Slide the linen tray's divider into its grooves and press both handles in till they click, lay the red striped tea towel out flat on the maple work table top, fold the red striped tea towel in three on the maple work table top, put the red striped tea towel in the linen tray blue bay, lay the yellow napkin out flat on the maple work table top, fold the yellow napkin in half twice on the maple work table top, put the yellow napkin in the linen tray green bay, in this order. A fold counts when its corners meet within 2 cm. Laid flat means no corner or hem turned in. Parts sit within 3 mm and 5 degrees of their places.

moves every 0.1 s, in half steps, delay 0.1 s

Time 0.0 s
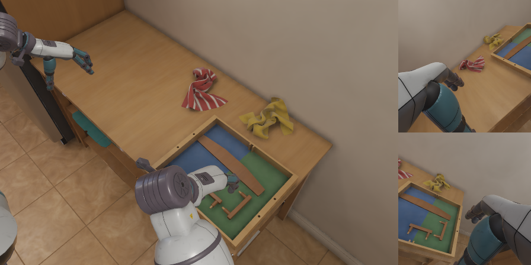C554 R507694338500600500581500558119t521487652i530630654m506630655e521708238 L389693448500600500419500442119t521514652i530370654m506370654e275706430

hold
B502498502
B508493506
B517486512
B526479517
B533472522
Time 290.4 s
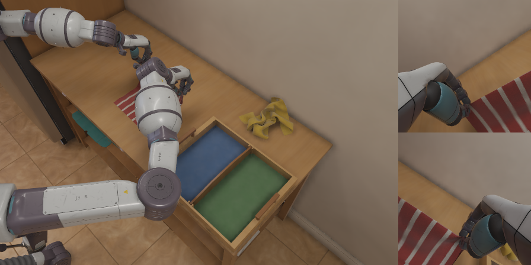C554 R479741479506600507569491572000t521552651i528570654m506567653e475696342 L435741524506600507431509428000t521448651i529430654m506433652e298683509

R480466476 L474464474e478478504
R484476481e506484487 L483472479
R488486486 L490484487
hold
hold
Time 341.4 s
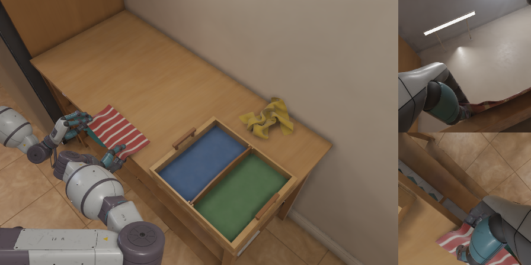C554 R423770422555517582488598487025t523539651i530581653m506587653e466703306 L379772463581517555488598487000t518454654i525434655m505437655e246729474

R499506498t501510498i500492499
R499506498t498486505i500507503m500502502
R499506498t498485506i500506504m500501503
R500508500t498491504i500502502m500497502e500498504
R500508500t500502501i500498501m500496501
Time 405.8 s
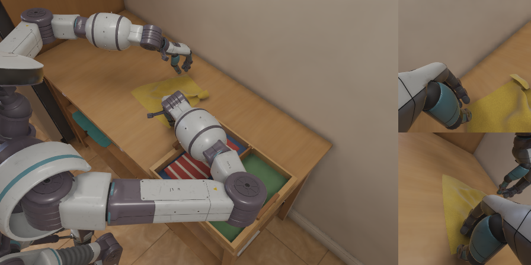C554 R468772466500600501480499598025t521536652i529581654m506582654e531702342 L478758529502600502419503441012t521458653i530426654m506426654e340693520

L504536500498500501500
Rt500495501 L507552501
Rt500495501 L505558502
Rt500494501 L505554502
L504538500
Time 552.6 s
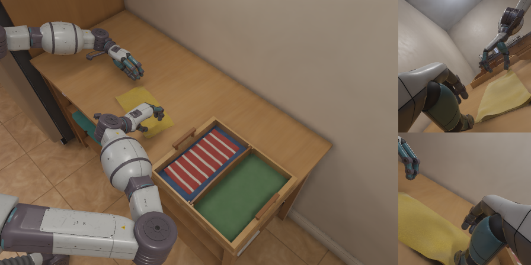C554 R449763455522593531567463564050t521523653i530593655m506593654e471715317 L423763521553575461441566547034t522469653i530413654m506416654e292701507

R516512539523506521500e491520499 L513514424514522518500t500496500i500503501m500505500
R514512540523506521500 L513510426514522518500t500496500i500504500m500505500
R514510540523506521500 L512508428516522517500t500496500i500506500m500505500
R510512535521506520500 L511510431513522516500t500496500i500506500m500505500
R509510527517504515500 L507506448510516513500t500496500i500505500m500505500
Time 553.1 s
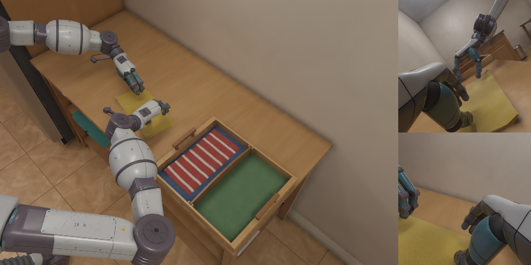C554 R452765466507588547576465554050t521523653i530593655m506594654e469720318 L426767502534587464444550566022t522463653i530419655m506423655e299692507

R507506519512502508500 L503502464506510510500t499496500i500506500m500505500
R504502511506502504500 L501500482504506505500t499495500i500506500m500505500
L500500494t500495500i500506500m500505500
Lt500495500i500507500m500505500
Lt500495500i500507500m500505500
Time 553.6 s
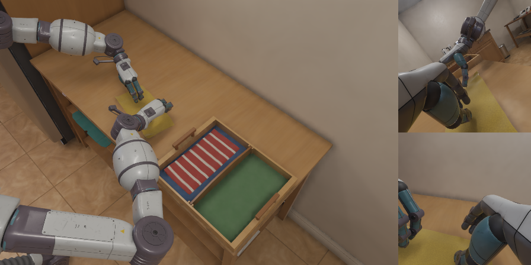C554 R453766471502584554580467549050t521523653i530593655m506594654e468724318 L427768494525591466446542573007t521457653i530428655m506431655e304688507

Lt500495500i500506500
Lt500495500i500504499
Lt500497499i500504499m500502499
Lt501491497i500507497m500503498
Lt501485495i499511496m500505498
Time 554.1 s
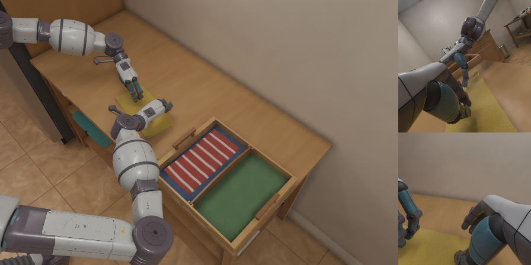C554 R453766471502584554580467549050t521523653i530593655m506594654e468724318 L427768494525591466446542573000t521451653i530435655m506436654e304688507

Lt503477491i499516493m501507497
Lt503478491
R500502500 L500502500t503481493i500514494m500504498
R500506500 L499506498t503481492i499515494m500504498
R500510500 L499512498
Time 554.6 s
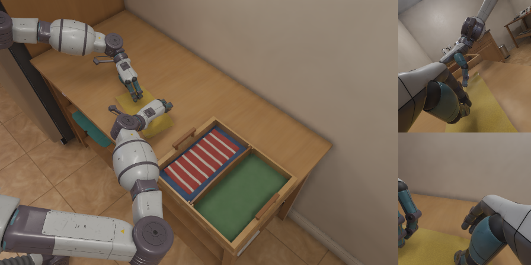C554 R453767471502584554580467549050t521523653i530593655m506594654e467724318 L427769494525591466446542573000t521447652i531436655m506439653e304688507

R500516500 L499518498t503484493i499513494m501503498
R499516503e498502501 L500518500
R497514503 L501514497t503481493i500515494m500504498
R496506506 L505506496t503480492i498515494m500504498
R494506507t500499500 L506504493
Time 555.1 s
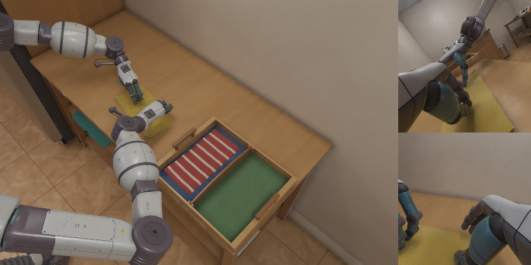C554 R453769471502584554580467549049t522524653i530593655m506594654e467725319 L427772494525591466447542573000t521447652i532436655m506439653e304690507

R496506510 L506502493i498516493m500506498
R496506510t500497500 L506502493i499517493
R496504510t500496500 L506502493
R496504510 L507502491m501505497
R495504509t500495501 L505502491t503480492
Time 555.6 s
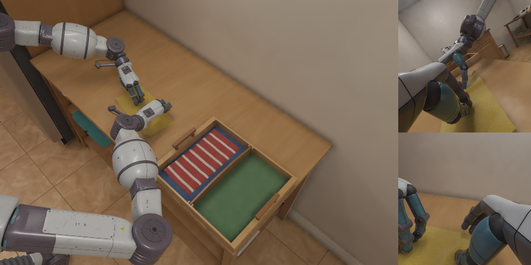C554 R452770473502584554580467549048t521525653i530593655m506594654e467726321 L428772492525591466446542573000t521447652i532437655m505441653e305690507

R495504509 L504502494
Rt500495501 L503502497
hold
hold
R498506501t500495501
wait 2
R500506500t500494500 L499502503
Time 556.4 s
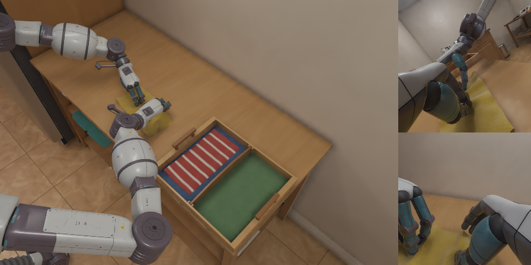C554 R451769474502584554580467549049t521524653i530593655m506594654e466726322 L429772491525591466446542573000t521447652i531437655m506441653e306690506

R501506497 L498502505
R503506492 L497502508
R506506489t499494500 L493502509
R509504486t498494500 L492500512
R510502487 L492500512
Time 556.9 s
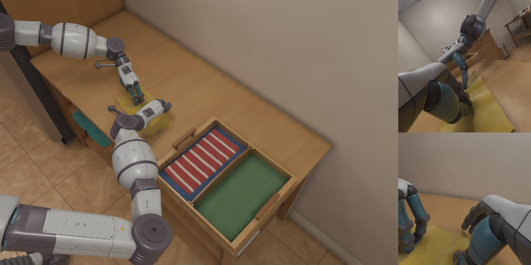C554 R452769473502584554580467549051t524522653i530593655m506594654e466726321 L427772492525591466446542573000t521447652i532437655m506440653e305690507

R510500487t496495500e506490487 L494500511
R511498489t496497500 L493498509
R510488492t495498500 L494490507
R504478494t496500500 L497480503
R497470486500498494500t499502500 L502474499503500501500t502490495i498508496m500498499
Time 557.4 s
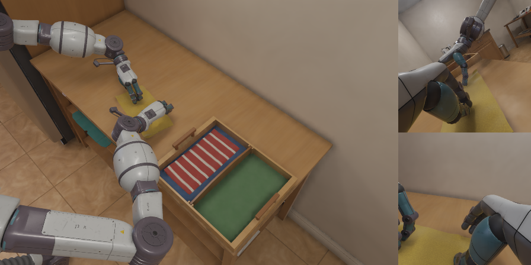C554 R454767470502584554580467549055t519518653i530593655m506594654e468724317 L426770494525591466446542573000t521447652i532437655m506441653e303689507

R489470472497498486500t502504500 L507472495506500504500t501508500i500489501m500485501
R478472451493498477500e508480477 L517478483512500508500t501519502i499486500m499479502e520454501
R470474435488498470500 L526486472519500514500t500521502i500484501m500483502
R467476427488498466500 L533492463525500518500t500515501i499486500m500487501
R468480425488498466500e503486471 L535494462528500521500
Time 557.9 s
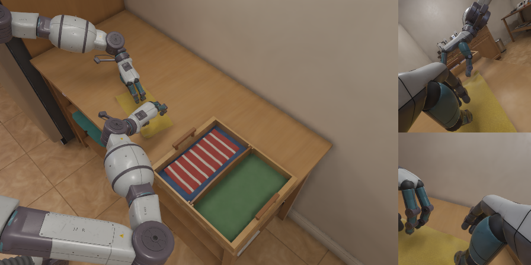C554 R449760457518585549572455553051t521522653i530593655m506594654e469720311 L430766490517596477443528577026t521466653i531420655m505420654e309678507

R468480426488498466500 L535494462528500521500
R472480429487498468500 L533494463527500519500
R475486443488498475500 L527496470521500515500
R484490459493498481500e502492488 L520498479515500511500
R489496478496500489500 L510500492509500505500
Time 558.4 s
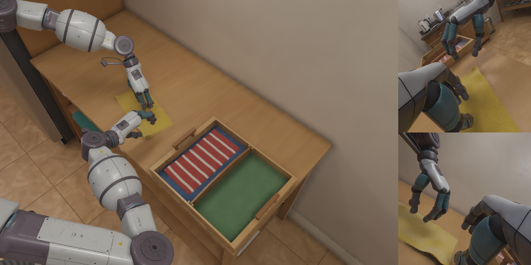C554 R444756442537583542559444558051t521522653i530593655m506594654e469718305 L436765483503600496441505581032t521468653i530416655m506415655e321665503

hold
R498500501
hold
hold
hold
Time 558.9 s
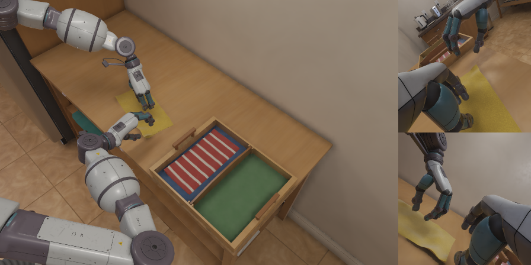C554 R443756440540582541557443559051t521522653i530593655m506594654e470717305 L437765483502600498441502581032t521468653i530416655m506415655e324662502

L499506498t500501500i500499500m500499500
L499514498t500502500i500498500m500498500
L499522496500502500500
L498526494
L498526494497502499500
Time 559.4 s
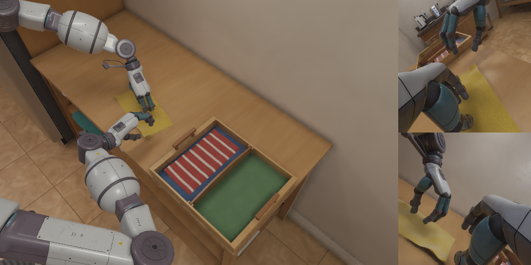C554 R443756440540582541557443559051t521522653i530593655m506594654e470717305 L437768482501600498441502581035t521469653i530414655m505414655e324664502

L499522496
L500516500500502500500
L500512500
L500508500
L499510498
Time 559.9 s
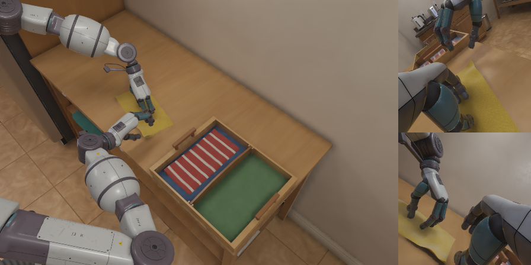C554 R443755440540582541557443559051t521522653i530593655m506594654e470717305 L436772482502600498442503582035t522469653i530414655m505414655e325667502

Lt500501501
Lt500501501
hold
Lt500502500
hold
L500510500497500499500t500498500i500502500m500501500
Lt500494499i500504499m500502499
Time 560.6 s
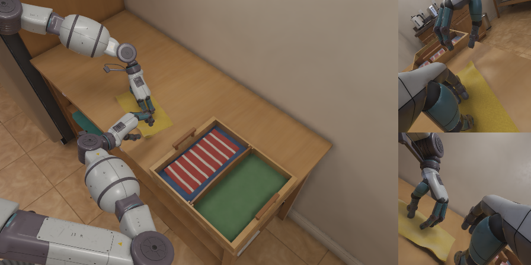C554 R443755440540582541557443559051t521522653i530593655m506594654e470717305 L436772482501600499442502582035t521470653i530414655m505414655e325667502

Lt500498500i500504500m500503500
L499510498497500499500t500496499i500504499
Lt501491498i500506498m500503499
L502508499t500499500i500502500m500502500
L502508499497500499500t500499501i500502501m500505500
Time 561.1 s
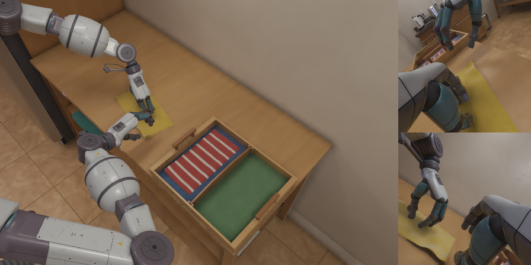C554 R443755440540582541557443559051t521522653i530593655m506594654e470717305 L436772482502600498442503582023t522463652i530421653m506418654e325667502

Lt500500502
L500508500497500499500i500503500m500505500
L500508500t499498501
L500510500497500499500t499495500i500504500m500504500
L500510500t500496499i500502500m500501500
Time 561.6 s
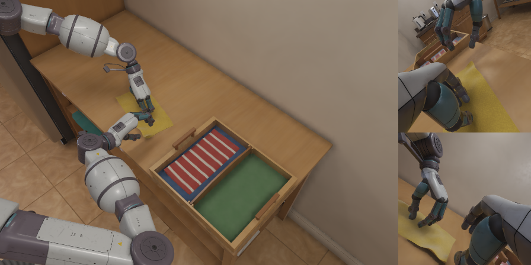C554 R443755440540582541557443559051t521522653i530593655m506594654e470717305 L436772482502600497442503582019t522463654i530423654m506423654e325667502

Lt500490497i500506498m500503499
L499510498497500499500t501483495i500511497m501505498
hold
L499506498497500497500t502485495i499509497m500506498
L500502500t502489496i499507497m500505499
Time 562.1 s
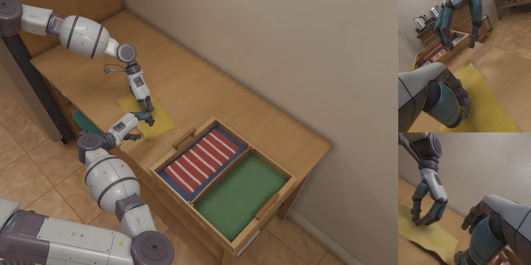C554 R443756440540582541557443559051t521522653i530593655m506594654e470717305 L437773481503600496442505581000t522446649i530434652m506430652e324669502

Lt502490496i499508497
Li500508497m500503499
Lt502490497i500509497
Lm500502500
Li500509497m500502500
Lt502489496i500510497
Li500511496m500503499
Lt502488495
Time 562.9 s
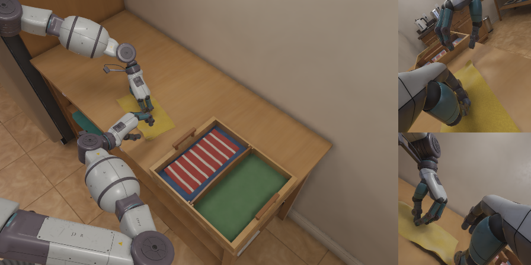C554 R443755440540582541557443559051t521522653i530593655m506594654e470717305 L437773482504600495442506581000t521445650i530435653m506435652e324669502

hold
hold
Li499511496
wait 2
R501500504501500502500 L500498500t502490496i499509496
R502500506502500506500 L500494500t501498500i499503499m500498501
R506500509506500509500 L499484503498498501500t500511503i500493501m500491503
R508502510509500512500 L500476504496494501500t500517503i500488501m500489502
R510502509510500515500 L499466507494484502500m500489502
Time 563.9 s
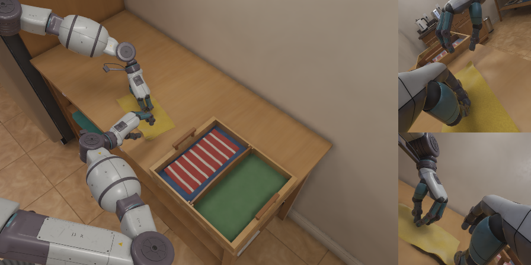C554 R443756442536583543559444557051t521522653i530593655m506594654e470718305 L436771482503600495441506581000t521449651i530432654m506430653e323668502

R511502511511500517500 L497464508490476502500t500505502i500498501m500499501
R511502511513500516500 L494466511487472501500t500502500i500499500m500498500
R510502513512502514500e498498490 L494476513485470500500t500504500i500496500m500496500
R510504513510502515500 L499486513484468498500t500508500i500491500m500491500
R510502513511500517500 L499494513485468495500t500511500i500489500m500489500
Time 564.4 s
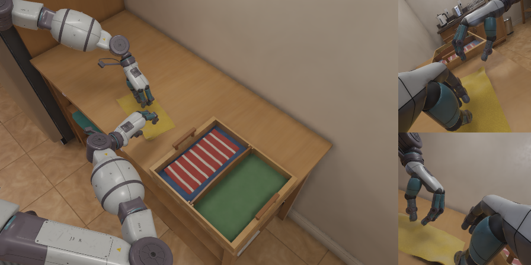C554 R445756445525582551567447552051t521522653i530593655m506594654e469718301 L436763484504599486425512565020t521462653i530422654m506422654e317664504

R509506512511500517500 L497502510484470493500t500511500i500489500m500489500
R512502513513500516500 L499500507484470491500t500511500i500490500m500490500
R510502513512500514500 L499502507484470491500t500507500
R512504513510500515500 L499504509484468491500
R510504513510500515500 L499502509484468491500
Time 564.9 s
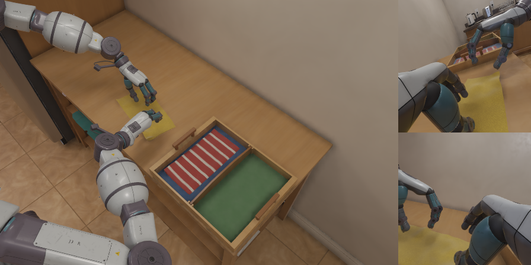C554 R447757449514579559574452547051t521522653i530593655m506594654e468719299 L436763486515596475412524541049t521476653i530408655m506407655e307668507

R512504513511502517500e500502494 L499506507484468493500
R511504511513502516500 L499506507484470493500
R511502511513502516500 L499504507484470491500
R509504512510500515500 L497504508484470491500
R508504514510500515500 L497504508484468491500
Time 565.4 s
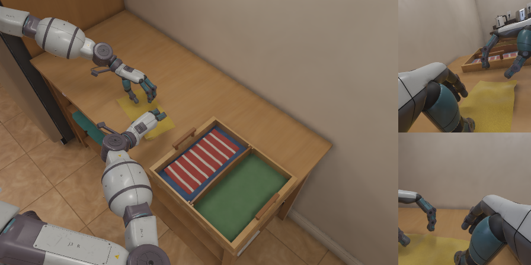C554 R450757452503574567581459541051t521522653i530593655m506594654e467720297 L436764487528590467406533512050t521477653i530407655m506407655e297674509

R509504516510500515500 L499502507484468491500
R509506516510500513500 L498504505484468493500
R508508520508502510500 L498504505484470493500
R505510524507502506500e499510518 L500504504484470491500
R501510530503500503500 L499506507484468491500
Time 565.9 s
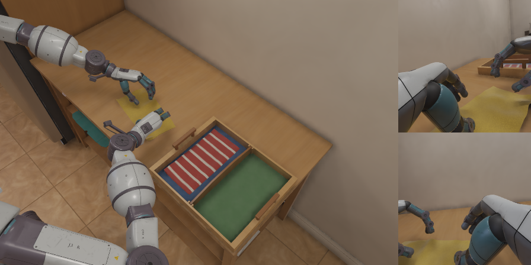C554 R451759457496569573586465538051t521522653i530593655m506594654e466723298 L436764489544583465410538478050t521477653i530407655m506407655e286684510

R500512532 L499504507484468491500
R499514530 L499504507484470493500
R501516530 L498504505484470493500
R502514532 L500504504484470493500
R500514532 L498504505484468493500
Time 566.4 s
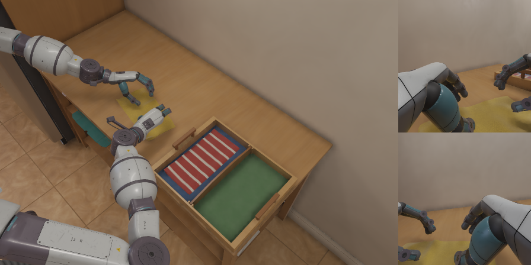C554 R452762464495568573586466538051t521522653i530593655m506594654e466726304 L437765491556576467420538453050t521477653i530407655m506407655e280693509

R499512530 L498504505486470491500
R500512528 L499504503486472493500
R500508522 L500504500489478494500
R501504514 L502500499494484496500e498520494
hold
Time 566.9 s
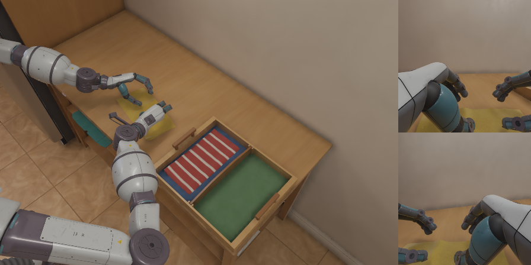C554 R452765471495569573586466538051t521522653i530593655m506594654e464730312 L437765492567569473437535431050t521477653i530407655m506407655e275706506

R499500503 L500500500499498498500
hold
hold
hold
R500504500e503496501 L501504497
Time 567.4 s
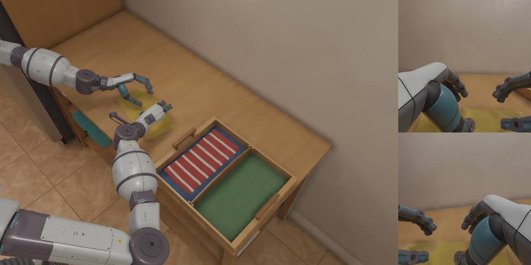C554 R451765472495568573586466538051t521522653i530593655m506594654e464730312 L437765492568568473437535430050t521477653i530407655m506407655e275706505

R500508500 L501506497
R501514502 L502512499
R499518503 L501516502
R497518503 L502518499
R497516503 L501516497
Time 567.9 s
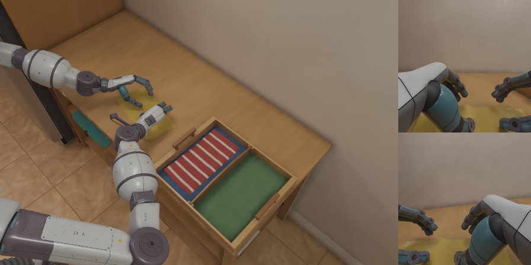C554 R451768472495568573586466538051t521522653i530593655m506594654e464730312 L437768492568568473437535430050t521477653i530407655m506407655e275708505

R497512503 L502512495
R497508503 L502510495
R496504506 L504504494
R494504507 L506504493
R493504509 L506504493t499502500
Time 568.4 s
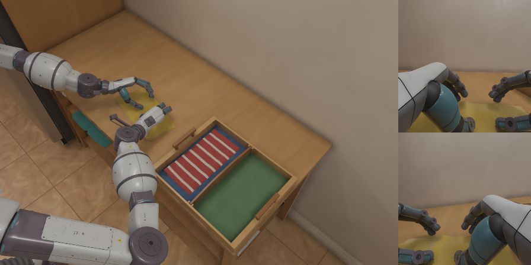C554 R451770473495568573586466538050t522524653i530593655m506594654e463732313 L437770491568568473437535430048t522476653i530407655m506407655e276711504

R493504509 L506504493
R495504509 L506504493t499503500
R496504506 L507504495
Rt499497501 Lt499504501
Lt499504501
